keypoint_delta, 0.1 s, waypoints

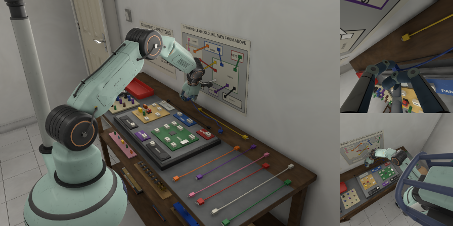R 53 672 1339, -9 85 52, -46 42 -78, 19, tips 0 -11 147, -18 -10 108, -17 13 149. Base. Camera 758, -4 49 87, 100 8 0

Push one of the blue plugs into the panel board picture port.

R475462468535500493565492515t500513493i500500501m515483491 B500500500
